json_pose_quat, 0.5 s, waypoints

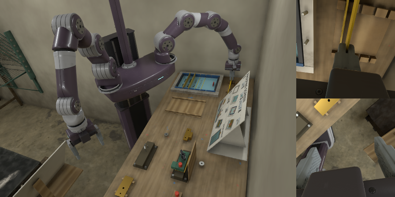R 322 -432 297, 0 0 -100, 0 -100 0, 94. L 218 622 89, 1 1 -100, 86 50 1, 2. Base. Camera 956 -471 904, -71 39 -59, 57 81 -15
{"right": {"position": [0.322, -0.432, 0.297], "rotation": [0.001, 1.000, 0.000, -0.001], "gripper": 0.094}, "left": {"position": [0.218, 0.622, 0.089], "rotation": [0.001, 0.498, 0.867, 0.005], "gripper": 0.002}, "base": [0.000, 0.000, 0.000]}

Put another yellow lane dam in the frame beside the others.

{"right": {"position": [0.321, -0.432, 0.297]}, "left": {"position": [0.040, 0.523, 0.087], "rotation": [0.003, 0.493, 0.870, 0.000], "gripper": 0.000}}
